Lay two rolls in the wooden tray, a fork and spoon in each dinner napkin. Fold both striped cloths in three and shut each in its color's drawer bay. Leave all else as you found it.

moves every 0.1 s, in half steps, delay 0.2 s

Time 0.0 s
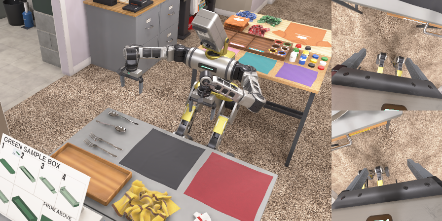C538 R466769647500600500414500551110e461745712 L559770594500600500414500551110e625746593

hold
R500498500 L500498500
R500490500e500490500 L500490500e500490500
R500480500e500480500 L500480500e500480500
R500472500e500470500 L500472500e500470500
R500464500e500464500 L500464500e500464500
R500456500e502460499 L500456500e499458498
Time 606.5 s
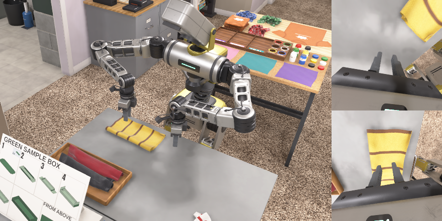C538 R468769578499600501527500596028e427708635 L527769534500600500503500600028e590701499

R524500453499488499500e507500444 L525500433500474500500e547490503
R523500454499490499500 L526500431500474500500
R522500457500490500500 L525500430500474500500
R524500455500488500500 L522500430499474499500
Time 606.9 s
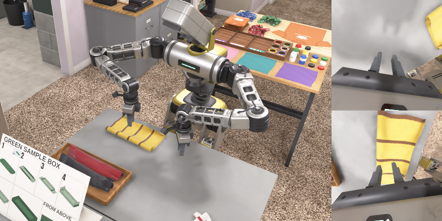C538 R473769568500600500519500598028e429709623 L532768519500600500483500598028e602699500

R523500454500490500500 L522500430499474499500
R523500454500490500500 L522500430500474500500
R523500454500490500500 L522500430500472500500
R523500454500490500500 L522500430499472501500
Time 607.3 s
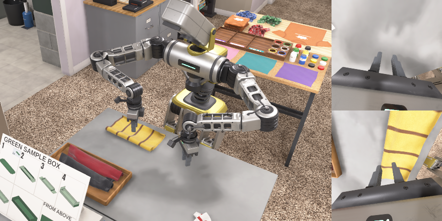C538 R478769558500600501511499599028e432710611 L537768503501600500463500593028e608700501

R521500455497490500500 L522502430497474500500
R520500454497492500500 L520502428499474499500
R518500452500492500500 L519502430500472500500e499492499
R521500452500490500500 L520502428500472500500e497494500
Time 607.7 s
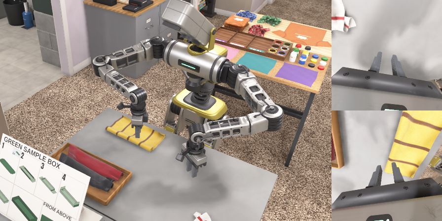C538 R483769548500600500503500600028e437711601 L542769487500600500445500583028e611700502

R521500452500490500500 L520500428500474500500
R520498454500492500500 L519502433500474500500
R517498462499494499500 L513504444497478500500
R512500475497496500500 L510504461497486500500
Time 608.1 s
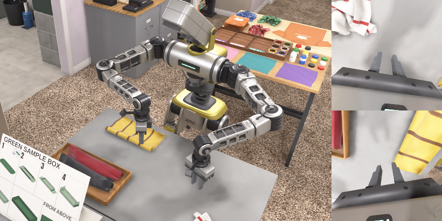C538 R487769537500600501496499600028e443711592 L547769472500600501429499570028e610700501

R506500489 L505500479499492499500
R502500496500498500500
L500500500500500500500
hold
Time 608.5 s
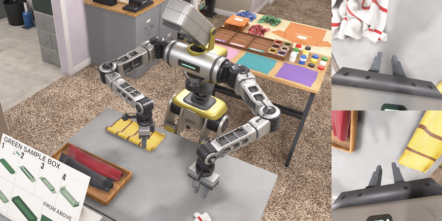C538 R489769532500600500494500600028e445711589 L548769464501600500422500562028e608700501

hold
L496506498500498500500
L492512494500494500500
L488518490500490500500
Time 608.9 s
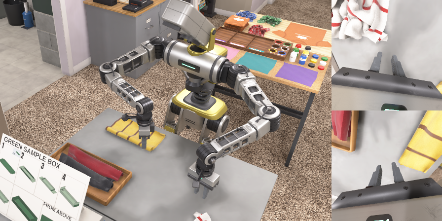C538 R489769532500600500493500600028e445711589 L548770464501600500422500562028e608701501

L486524488500486500500
L485526490500488500500
L488528490499490501500
L490530493499492501500
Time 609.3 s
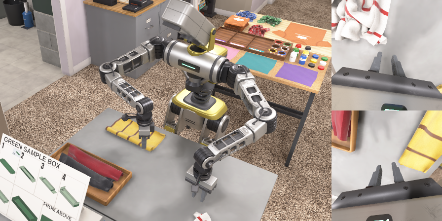C538 R489769532500600500493500600028e445711589 L546774462501600501417500556028e603703500

L493532493
L493532496500498500500
L494532497
L497532497
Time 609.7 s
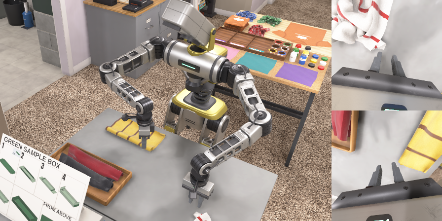C538 R489769532500600500493500600028e445711589 L543781461500600500415500552028e600707500

L499530499
L500524500
L500518500e494502500
L500510500
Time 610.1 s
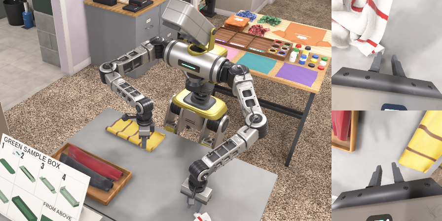C538 R489769532500600500493500600028e445711589 L543788460500600500414500552028e598710500

hold
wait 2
L500502500
hold
L500504500
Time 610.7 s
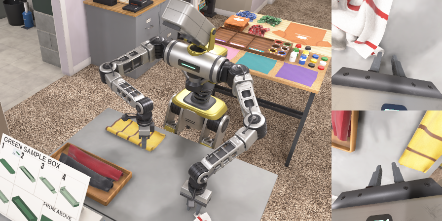C538 R489769532500600500493500600028e445711589 L543789460500600500414500552028e597710500

hold
L501504507500502500500
L505504514500504500500
L508504523501508499500
L511504529501510499500
L512504530500510500500
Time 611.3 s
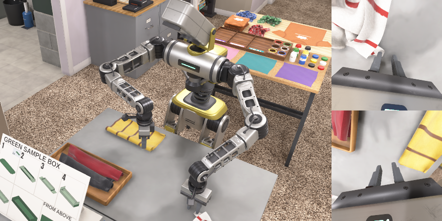C538 R489769532500600500493500600028e445711589 L544789463500600500416501554028e600709500

L513504532501510501500
L512504533503510500500
L512504533501510499500
L510504531501510499500
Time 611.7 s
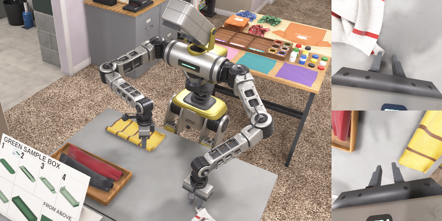C538 R489769532500600500493500600028e445711589 L546789469500600499421500561028e605708501

L512504530503510500500
L513504532503510500500
L512504533501510499500
L512504533500510500500
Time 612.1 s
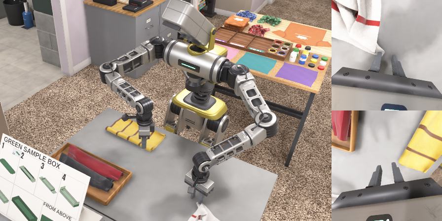C538 R489769532500600500493500600028e445711589 L548789476500600500425500567028e610708502

L512504533501510501500
L512504533503510500500
L512504530501510499500
L510504531501510499500
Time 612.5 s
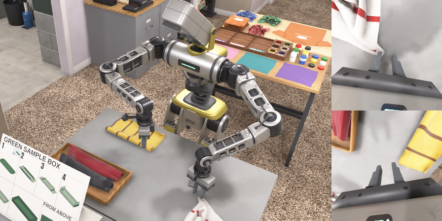C538 R489769532500600500493500600028e445711589 L550789482500600499431501572028e614708503

L512504533503510500500
L511504526503508500500
L508504520501506499500
hold
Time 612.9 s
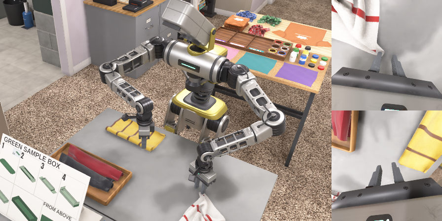C538 R489769532500600500493500600028e445711589 L552789488500600500436500577028e617707504

hold
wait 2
L503496497
L506490497
L506486495
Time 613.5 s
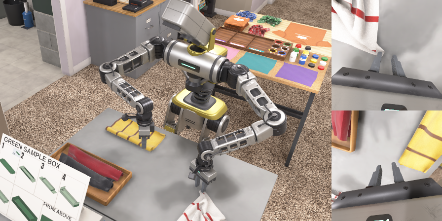C538 R489769532500600500493500600028e445711589 L552789490501600500437501578028e617707504

L504486496
L502490496
hold
hold
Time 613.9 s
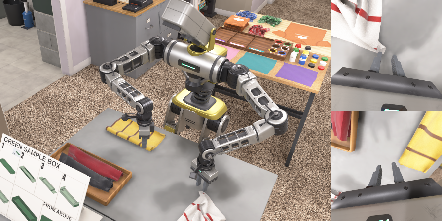C538 R489769532500600500493500600028e445711589 L554787489501600500437500578028e619706504

hold
L503500494500502500500
L506498489500504500500
L508496485500506500500
L510496482500508500500
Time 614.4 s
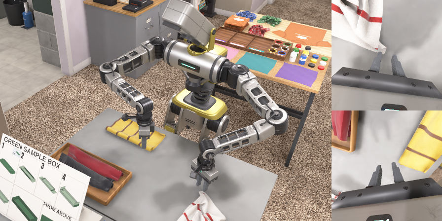C538 R489769532500600500493500600028e445710589 L554786488501600500438500578028e619706505

L509496483500506500500
L506496489500504500500
hold
hold
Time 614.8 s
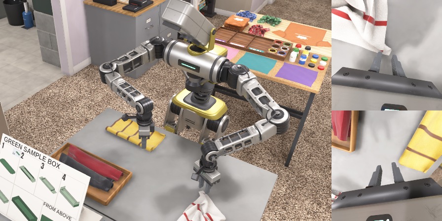C538 R489769532500600500493500600028e445711589 L556785484501600500442500581028e620706505

hold
L497500506
L494500511
L491502517
L487504521
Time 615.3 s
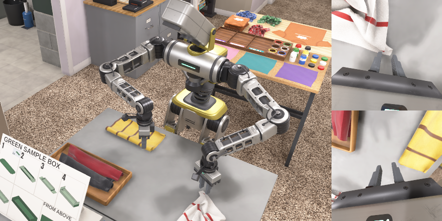C538 R489769532500600500493500600028e445711589 L555785485501600500442500582028e620706505

L488510519
L491514514
L496516507
L500514503
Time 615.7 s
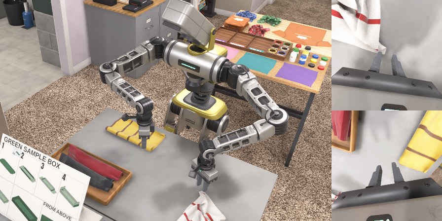C538 R489769532500600500493500600028e445711589 L553787489501600500442501582028e618707504

L500508500
L500502500
hold
hold
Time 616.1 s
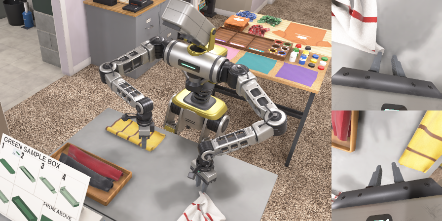C538 R489769532500600500493500600028e445711589 L553789489501600500442500582028e618708504

hold
L500502500
L500504500
L500504500
L500504500
L505504506500502500500
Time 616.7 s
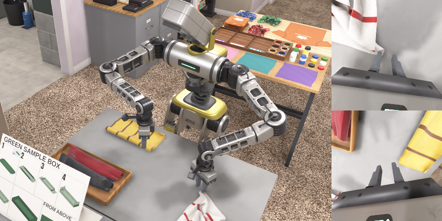C538 R489769532500600500493500600028e445711589 L553790489501600500442500582028e618708504

L511504514
L518504525500504500500
L523504530501504501500
L526504533503506500500
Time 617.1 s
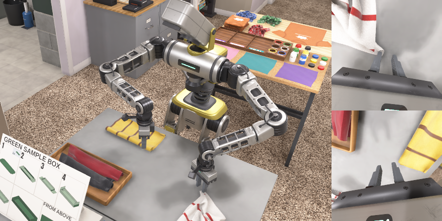C538 R489769532500600500493500600028e445711589 L554790491501600499443501582028e620708505

L526504533501506499500
L526504533501506499500
L526504533501508499500
L527504535501508499500
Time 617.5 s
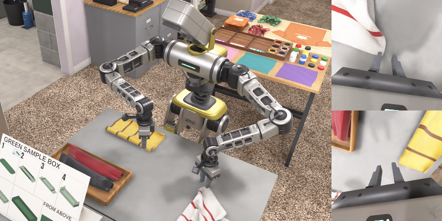C538 R489769532500600500493500600028e445711589 L559790498500600499447501585028e626707508

L529504533501508501500
L527504532501508501500
L527504532501510499500
L529504533501510499500
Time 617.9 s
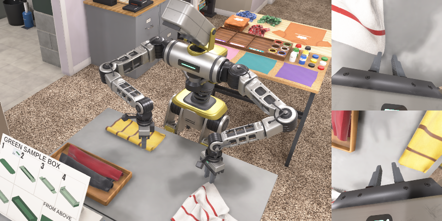C538 R489769532500600500493500600028e445711589 L565790504500600499452500588028e632707511

L530504532501512499500
L529504531503512500500
L529504531503512500500
L530504532501514499500
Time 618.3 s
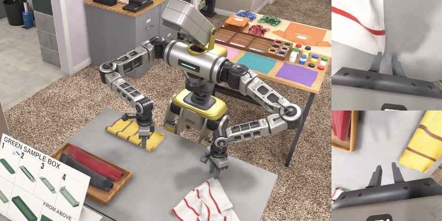C538 R489769532500600500493500600028e445711589 L571790511500600499459501591028e637706515

L530504529501514499500
L525504523501512499500
L519504518501508499500
hold
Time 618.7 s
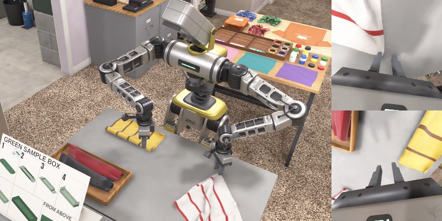C538 R489769532500600500493500600028e445711589 L576790517500600499468501595028e642705519

hold
L503504503
hold
L503500503
R496500504 L503486500
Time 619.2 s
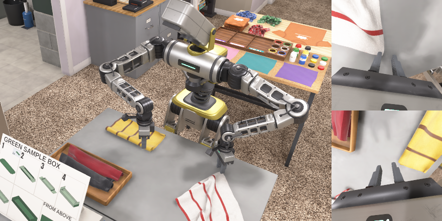C538 R489769532500600500493500600028e445711589 L578790518500600499471501596028e643704520

R488500508 L496470496
R478500515 L478458488500496500500
R474500519 L460454478500490500500
R478502521 L443462469500484500500
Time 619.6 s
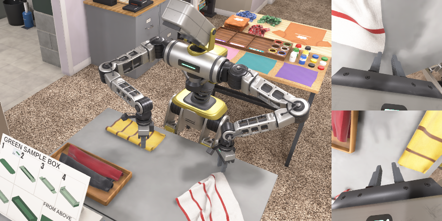C538 R488769534500600500493500600028e444710592 L577785518501600500470500595028e643703520

R484502518 L434474466500482500500
R487500515 L433484464500480500500
R487500515 L432490463500480500500
R487500515 L433492461500480500500e435500463
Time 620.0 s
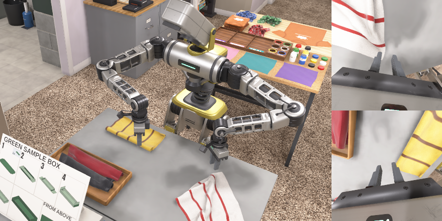C538 R483769538500600500493500600028e440710596 L565778511501600500459500591028e632705511

R485500517 L435494457500480500500
R484500518 L436500453499480501500
R481500518 L441504452499480501500
R480500516 L443504449500482500500
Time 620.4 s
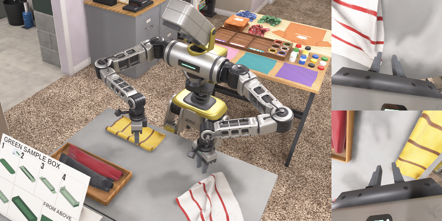C538 R480769541500600500493500600028e437710600 L550776502501600500445500584028e618705504

R478500518 L444506446500482500500
R478500518 L445512445499484501500
R480500519 L449516446499486501500e445506491
R487500515 L467524462499490501500
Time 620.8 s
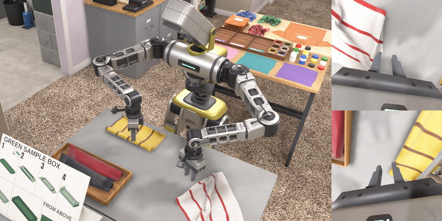C538 R475769545500600500493500600028e435710605 L537778490501600501434500575028e605708501

R494500511 L485530481
L497522494
hold
R499500501
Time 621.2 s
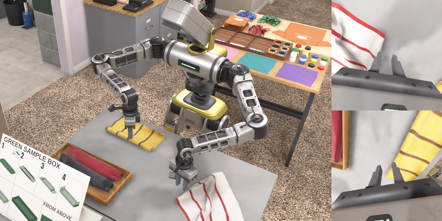C538 R473769548500600500493500600028e433709608 L531783484500600500429500571028e598710500

hold
R500500500
L501506499
L501512499
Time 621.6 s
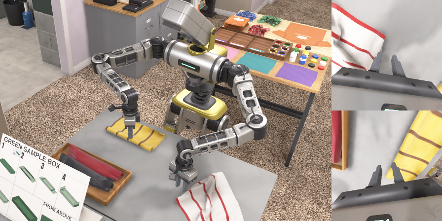C538 R473769549500600500493500600028e433709608 L531783484500600500430500571028e599710500

L501518501
L500522503
L501520501
L500516500
